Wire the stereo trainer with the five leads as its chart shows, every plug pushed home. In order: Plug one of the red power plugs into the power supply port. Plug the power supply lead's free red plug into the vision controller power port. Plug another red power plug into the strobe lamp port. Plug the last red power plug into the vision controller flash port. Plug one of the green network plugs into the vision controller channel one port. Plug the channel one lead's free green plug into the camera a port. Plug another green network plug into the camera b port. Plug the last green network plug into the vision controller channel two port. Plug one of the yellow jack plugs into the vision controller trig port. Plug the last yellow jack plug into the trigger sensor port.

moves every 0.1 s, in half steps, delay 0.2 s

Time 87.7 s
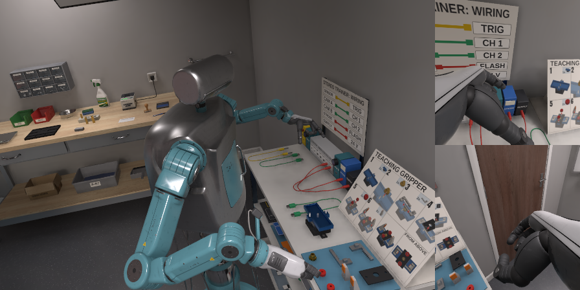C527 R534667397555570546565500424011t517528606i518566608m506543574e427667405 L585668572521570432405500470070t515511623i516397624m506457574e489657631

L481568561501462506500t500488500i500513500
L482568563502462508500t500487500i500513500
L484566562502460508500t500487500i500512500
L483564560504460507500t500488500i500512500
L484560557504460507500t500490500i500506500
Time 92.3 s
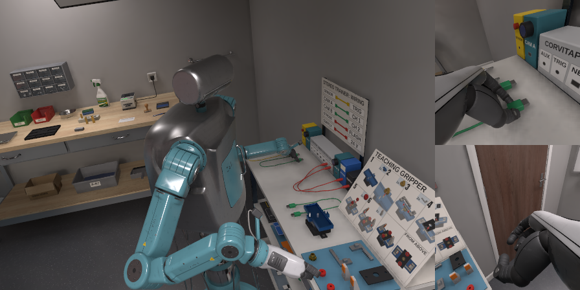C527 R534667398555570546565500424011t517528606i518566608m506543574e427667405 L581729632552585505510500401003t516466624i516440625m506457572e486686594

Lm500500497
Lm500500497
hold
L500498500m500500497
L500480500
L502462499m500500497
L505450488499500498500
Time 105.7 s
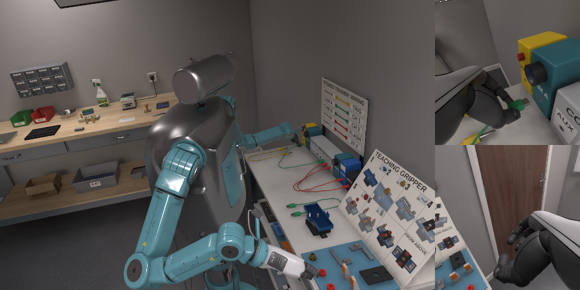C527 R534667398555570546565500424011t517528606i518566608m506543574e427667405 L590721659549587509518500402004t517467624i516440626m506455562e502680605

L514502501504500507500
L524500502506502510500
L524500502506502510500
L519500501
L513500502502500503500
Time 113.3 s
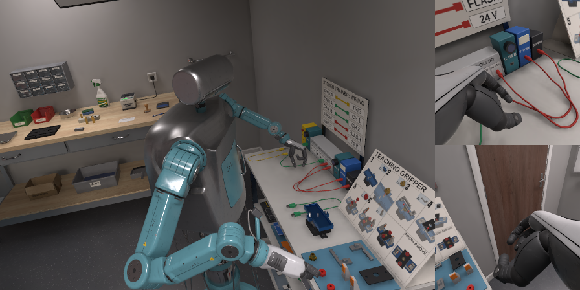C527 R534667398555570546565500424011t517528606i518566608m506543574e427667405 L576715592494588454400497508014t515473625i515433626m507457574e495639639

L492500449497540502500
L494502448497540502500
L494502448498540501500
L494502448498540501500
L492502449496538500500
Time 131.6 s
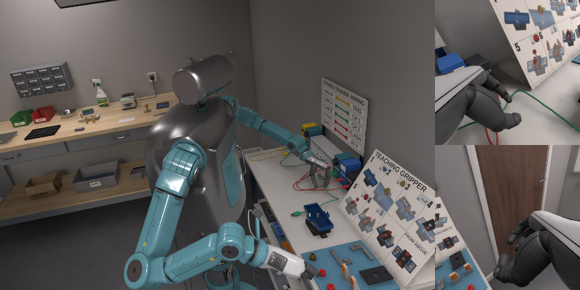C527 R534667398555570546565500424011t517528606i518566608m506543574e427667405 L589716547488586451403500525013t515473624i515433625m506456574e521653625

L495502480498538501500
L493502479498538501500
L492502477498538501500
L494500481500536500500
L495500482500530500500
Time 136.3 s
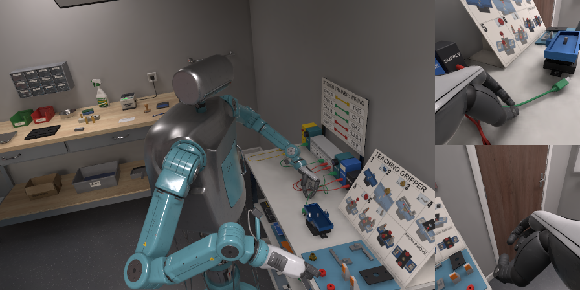C527 R534667398555570546565500424011t517528606i518566608m506543574e427667405 L576729548475585454412500547000t517461623i516446624m507455562e520655625

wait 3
Lt499498500i500501500m500500502
Lt498503501i499496501m500501507
Lt498507501i499493501m500500507
Lt499507501i499493501m500501509
Lt499506501
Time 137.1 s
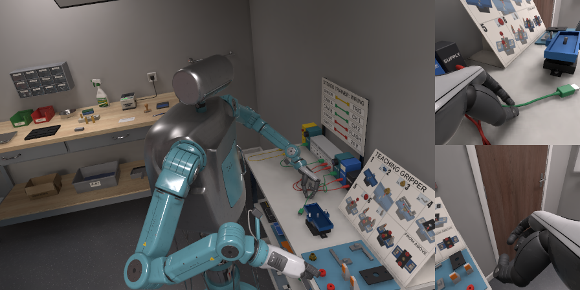C527 R534667398555570546565500424011t517528606i518566608m506543574e427667405 L576729548475585454412500547000t516462624i516443625m507456566e520655625

L500498500t499506501i499497501
L498484501t499509500i500495500m500500502
L497466499i500496500
L492456493t500503500
L481458486t501499500
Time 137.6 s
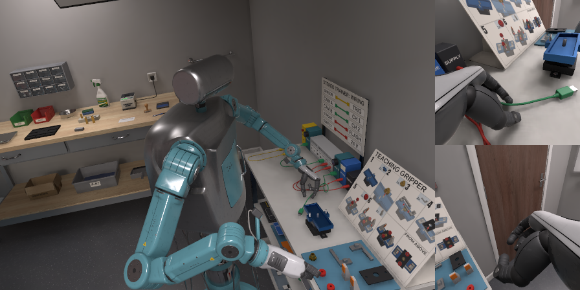C527 R534667398555570546565500424011t517528606i518566608m506543574e427667405 L576727548475585454412500547012t515473625i515436625m507457574e520654625

L465466474500502500500
L450474464500504500500
L446482461
L455486468500502500500
L475492480
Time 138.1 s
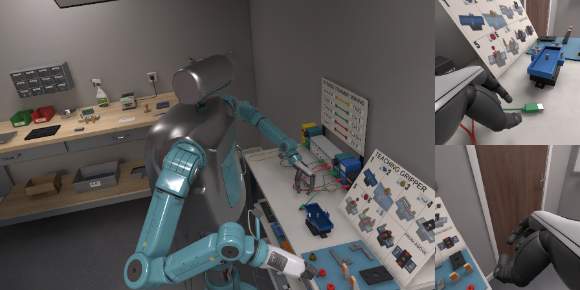C527 R534667398555570546565500424011t517528606i518566608m506543574e427667405 L566717541475585454413500548013t515473624i515434625m507456574e518649629

hold
hold
hold
hold
L506500506501508502500
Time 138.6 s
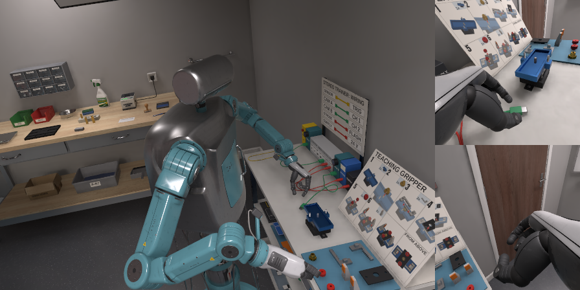C527 R534667398555570546565500424011t517528606i518566608m506543574e427667405 L563716539475585454413500549013t515473624i515434625m507456574e517650629

L511500512501514502500
L521500518500520500500
L526500522500524500500
L527500524500526500500
L525500520498526501500
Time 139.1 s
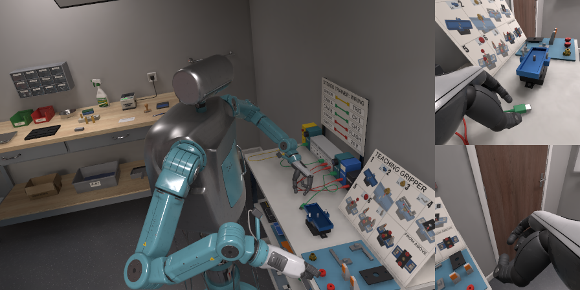C527 R534667398555570546565500424011t517528606i518566608m506543574e427667405 L565716542469585458419499558013t515473624i515434625m507456574e520647629

L522498520498522501500
L518498515500518500500
L509498509499512498500
hold
hold
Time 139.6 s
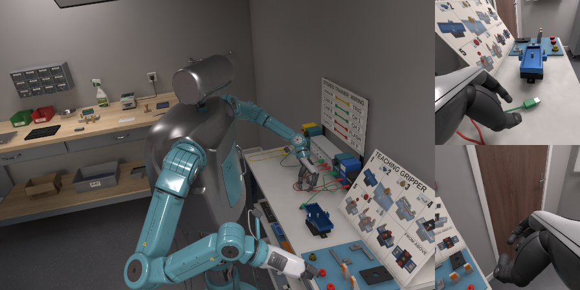C527 R534667398555570546565500424011t517528606i518566608m506543574e427667405 L571716547461585464432500573013t515473624i515434625m507456574e524649626

hold
L497510483
L492518465
L487524452503500501500
L486526451
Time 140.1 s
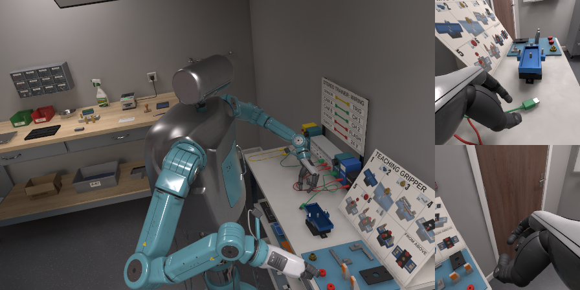C527 R534667398555570546565500424011t517528606i518566608m506543574e427667405 L570717545461585464433500574013t515473624i515434625m507456574e525650625

L490528457
L493528472
L497530486
L499530494e501510490
L499524498
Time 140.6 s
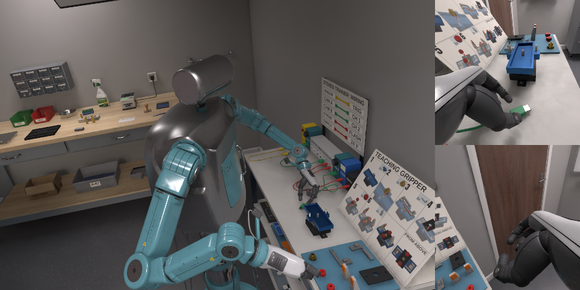C527 R534667398555570546565500424011t517528606i518566608m506543574e427667405 L568724534461585465433499574013t515473624i515434625m507456574e526657619

L500518500
hold
L501504502
Lt499497500i500502500
Lt499495500i500504500
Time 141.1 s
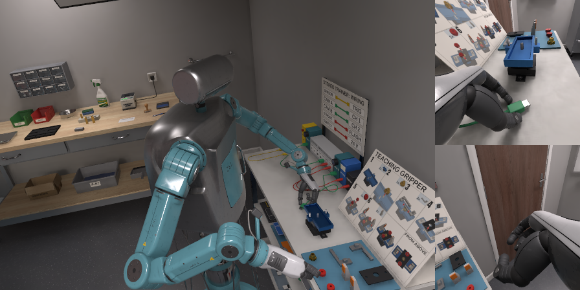C527 R534667398555570546565500424011t517528606i518566608m506543574e427667405 L568729534461585465433499574013t516473624i516434625m507456574e527659617

hold
Lt499495500i500505500
Lt499495500i500505500
Lt499495500i500505500
Lt499498499i500502499
L498504501t500487496i502512496m500500498
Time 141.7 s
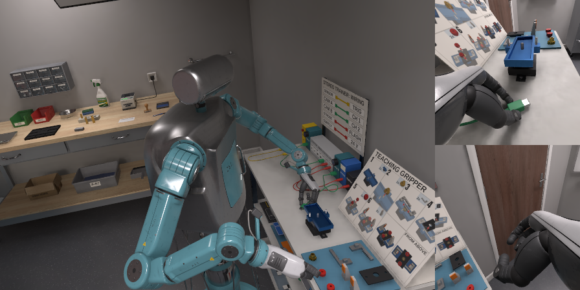C527 R534667398555570546565500424011t517528606i518566608m506543574e427667405 L568729534461585465433499574007t516469625i516438626m507456574e527659617

Lt501476490i504523490m500500497
Lt502469486i505529486
Lm500500497
Li506529486m500500497
Lm500500497
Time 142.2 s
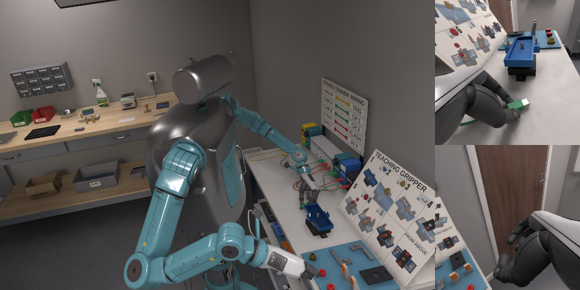C527 R534667398555570546565500424011t517528606i518566608m506543574e427667405 L568729534461585465433499574003t516466624i516440625m507456572e527659617

Lm500500497
hold
Lm500500497
L501490502
L501468502500498500500m500500497
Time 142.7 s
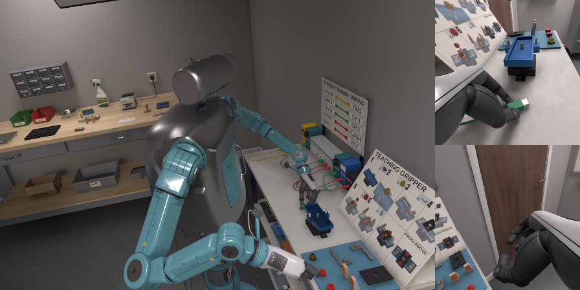C527 R534667398555570546565500424011t517528606i518566608m506543574e427667405 L568729534461585465433499574003t516465624i516440625m507456567e527659617

L502456508500492500500t502474489i505527488m500500497
L504460519500484500500t501481493i503520492
L506474531500474500500t501488496i503514495m500499498
L508488539500466500500
L508498543500462500500t501487496
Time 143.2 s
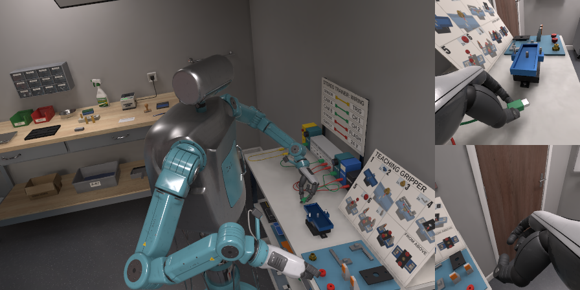C527 R534667398555570546565500424011t517528606i518566608m506543574e427667405 L568721537464585462427499568003t516466624i515440625m507456564e526654621

L508500543500462500500i502514495
L508498543500462500500
L508498543501462502500
L508500543501462502500
L508500543500462500500
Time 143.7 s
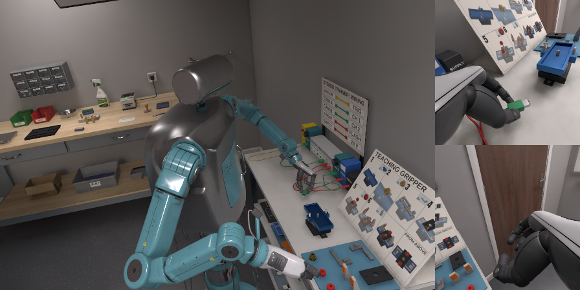C527 R534667398555570546565500424011t517528606i518566608m506543574e427667405 L572720549480586452407499536004t516467624i516440625m507455563e518646631

L508498543500460500500t502484495i502515495
L508498543502460499500t502481493i502518493
L508500543502460499500t502478492i503521491
L508500543502462499500t503476490i505524489
L510500543500462500500t503473489i505527488
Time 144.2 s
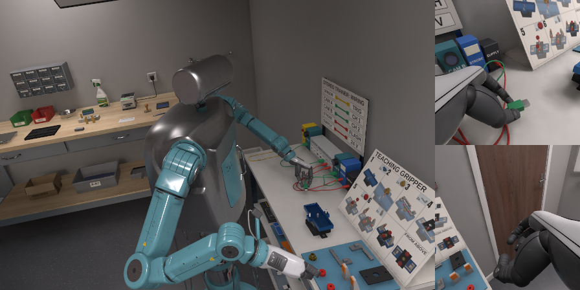C527 R534667398555570546565500424011t517528606i518566608m506543574e427667405 L574720559496586449400499505004t516466624i516440625m507455563e506649633

L510500543500460500500t504470487i506529486
L508500543503460501500
L507500542503462501500
L509500541502462499500
L509500541500462500500
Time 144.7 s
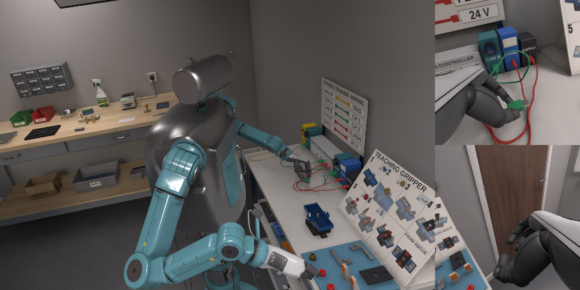C527 R534667398555570546565500424011t517528606i518566608m506543574e427667405 L577719571514586451405499470003t516466624i516441625m507455563e491658629

L509498541500462500500t503473489i505526488
L508498539502462499500t503475490i505525489
L508498539502460499500t502479492i504521492
L508500539502460499500t501482493i503518493e489532465
L511500540503462501500t501485495i502515494e498528467
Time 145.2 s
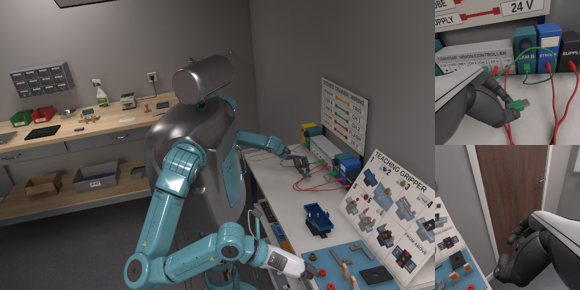C527 R534667398555570546565500424011t517528606i518566608m506543574e427667405 L581719583532586461423499436004t516466624i516440625m507455563e481670619

L511500540501462502500t501487496i501514495e501528465
L511498540500462500500e505530463
L511498540502462499500e509528463
L511498540502462499500e514526464
L511498540500460500500e519524464
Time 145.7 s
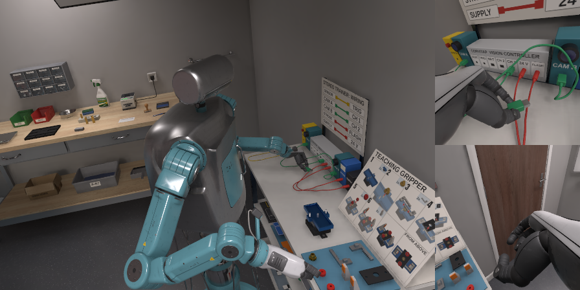C527 R534667398555570546565500424011t517528606i518566608m506543574e427667405 L584719594543587474450499414004t516467624i516440625m507455563e481677610

L511500540501460502500
L511500540503462501500
L511498540502462499500
L511498540502462499500
L513500539501462502500
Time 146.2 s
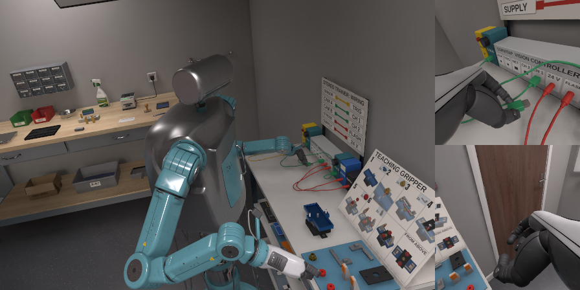C527 R534667398555570546565500424011t517528606i518566608m506543574e427667405 L587718606549587491483500401004t516467624i516440625m507455563e488683600

L513498539501462502500e545510477
L515500535500466500500e545506482
L519504530502472499500e544502485
L524508523503480501500
L531512515
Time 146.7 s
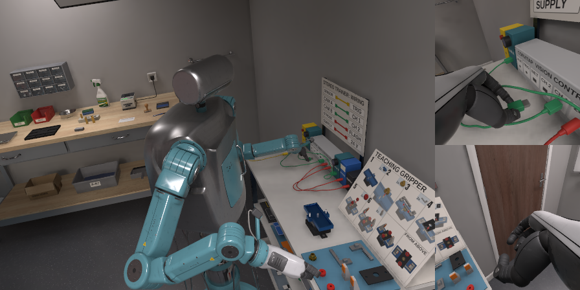C527 R534667398555570546565500424011t517528606i518566608m506543574e427667405 L590718615549587506512500401004t516467624i516440625m507455563e496685595

L527510508500498500500
hold
L503502501t501485495
hold
hold
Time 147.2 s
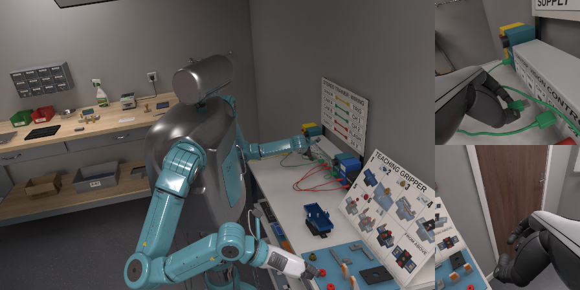C527 R534667398555570546565500424011t517528606i518566608m506543574e427667405 L596721618549587510519501402004t516467624i516440625m507455563e504685593

L511500499501498497500
L521500500501498493500
L524502502501498493500
L520502503502498495500
L517500502
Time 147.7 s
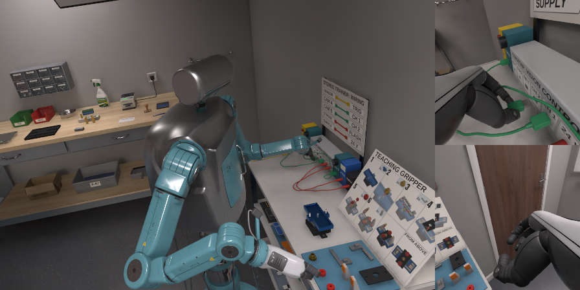C527 R534667398555570546565500424011t517528606i518566608m506543574e427667405 L599721618551585510520500402004t516466624i516440625m507455563e506685592

L514498501
L511500503
L511500503
Lt501484495i502516494
Lt502481494i503519493
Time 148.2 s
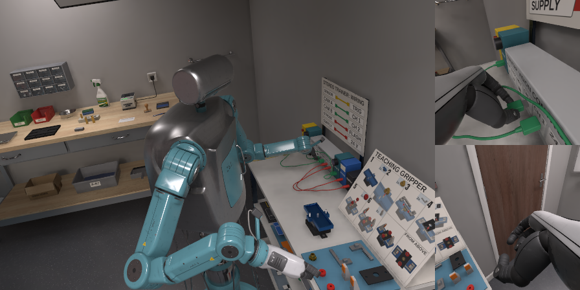C527 R534667398555570546565500424011t517528606i518566608m506543574e427667405 L603721619552585511521501402004t515466624i516440625m507455563e509684591

Lt503478492i504522491
Lt504476490i505525489
Lt504473488i504528487
Lt504471487i504531485
Li506530486
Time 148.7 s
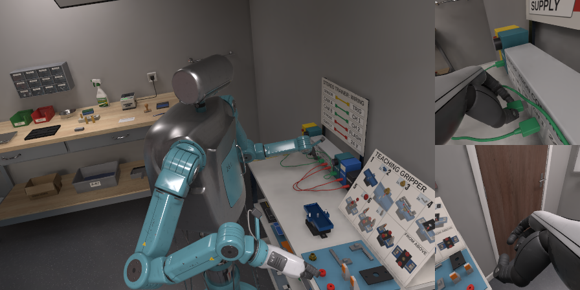C527 R533667398555570546565500424011t517528606i518566608m506543574e427667405 L603721619552584512521501402003t514465624i515440625m507455563e510684591

L505500497
L511500496t505471487
L518500492
L520500491
L523500492
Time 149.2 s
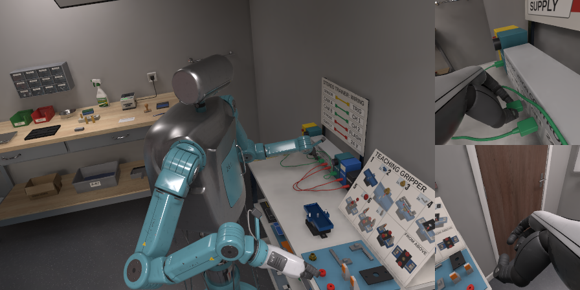C527 R533667398555570546565500424011t517528606i518566608m506543574e427667405 L604721619552585512521501402003t514464624i515439626m507455563e511684591

L523500492
L521500493
L519500494i506533485
hold
hold
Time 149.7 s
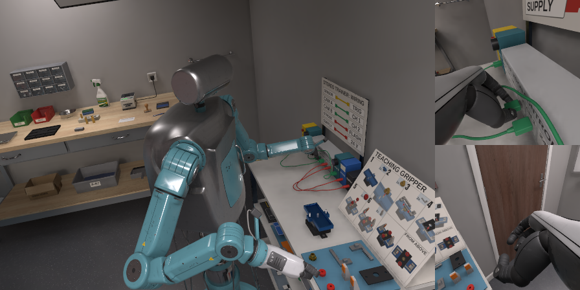C527 R533667398555570546565500424011t517528606i518566608m506543574e427667405 L605721618551585513522501402002t511463623i515438626m507455563e513684590

hold
hold
L507502496
L502502499
L498500501
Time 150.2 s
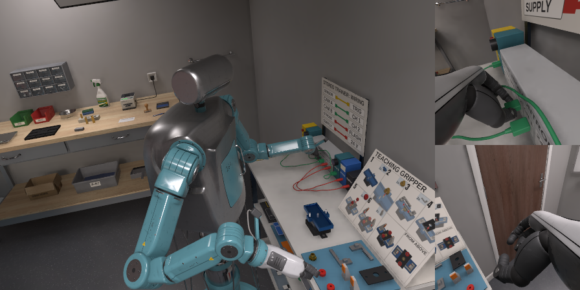C527 R533667398555570546565500424011t517528606i518566608m506543574e427667405 L606721618552585512522501402001t512462623i516437626m507455563e514683589

L495500503499502498500
hold
L496500500t505474489i505531486
Lt503481493i503524491m500500499
Lt502485495i502519493
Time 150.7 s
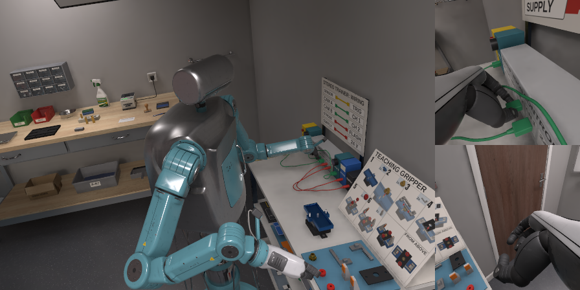C527 R534667397555570546565500424011t517528606i518566608m506543574e427667405 L605721619553584511520500402002t514463623i516438626m507455563e512684590

Lt503482494i503522492
L497502499t504477491i505527489
L500502500t505473489i506529487m500500501
Lt504476491i505526489
Lt503489496i503514495m499501504
Lt502503499i501500498m499501509
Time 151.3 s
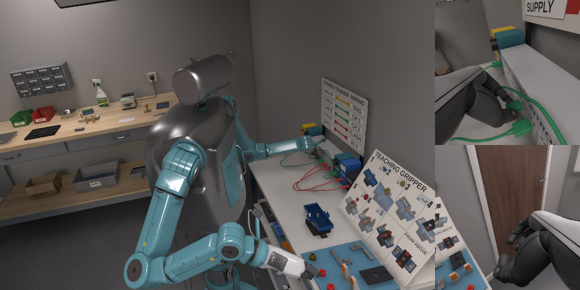C527 R534667398555570546565500424011t517528606i518566608m506543574e427667405 L606721619553584511520500402003t514465624i515439626m507455562e512684590

L500500500t502508500i500494499m500501507
Lt501508500m500500504
Lt501507501i499494500m500500502
Lt500507501i499497500m500500502
Lt500507501m500500502
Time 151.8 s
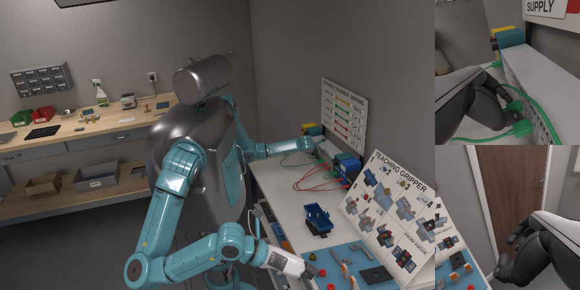C527 R534667398555570546565500424011t517528606i518566608m506543574e427667405 L605721619553584511521500402010t516470623i516434625m506456570e512684590

L494494497m500500502e493500508
L481482495t500507501m500500502
L471472493t499507501i500501500m500500502
L464468493m500500502
L459466493t499498500
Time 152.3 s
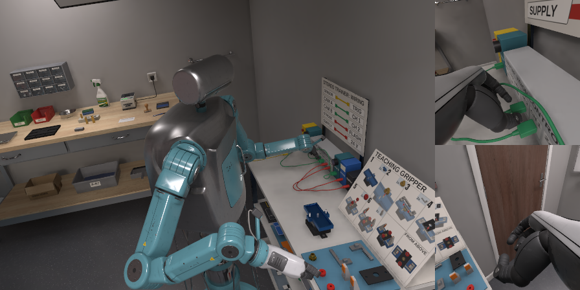C527 R534667398555570546565500424011t517528606i518566608m506543574e427667405 L603718618553584511520500402016t516475624i515432625m507457573e510684592

L455466493t500496500i500501501
L449466492t500495500
L440464490i500501500e452502513
L437466489
L443470493
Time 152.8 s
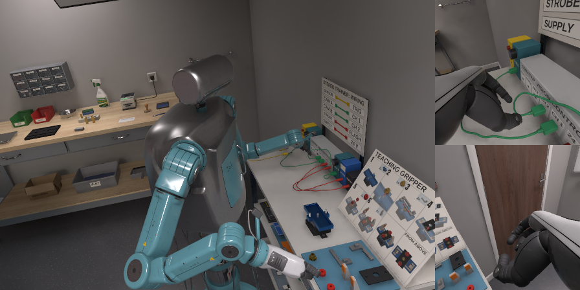C527 R534667398555570546565500424011t517528606i518566608m506543574e427667405 L591709616553584511520500402014t515474625i515433626m507457574e501685593

L460480495
L482490496
hold
hold
hold
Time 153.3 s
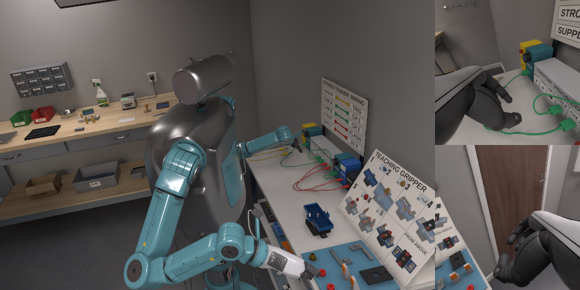C527 R534667398555570546565500424011t517528606i518566608m506543574e427667405 L580703615553584511520500402013t515473625i515434625m507457574e491686595

hold
Lt500501500i500497501
Lt499509501i499488502
Lt499523502i499474502
Lt500533499i500467498
Lt501531497i501472496
hold
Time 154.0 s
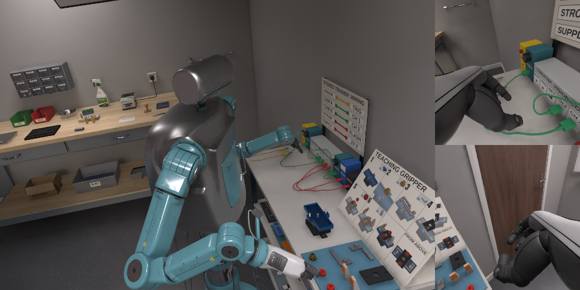C527 R534667398555570546565500424011t517528606i518566608m506543574e427667405 L580703615553584511520500402027t515481626i514422628m507457574e491686595

Lt500510498
hold
hold
L488510516t500490502i500505502
L477520533498502501500t500484502i500511502
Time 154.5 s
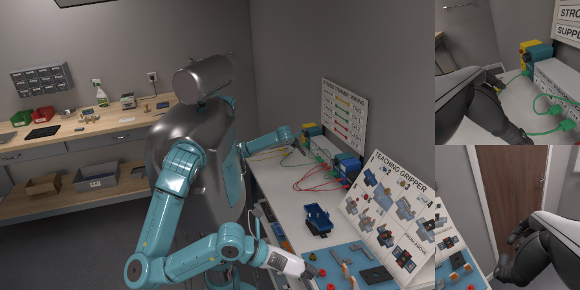C527 R534667398555570546565500424011t517528606i518566608m506543574e427667405 L580703615553584511520500402072t515512623i515394624m507457574e491686595

L465530552499504503500t500485500i500511502
L457534563t500489495i500512499e441480530
L451538569499502503500t500491490i500510493
L450540571499504503500t501489483i500510488
L452538570499504503500t501491486i501511483
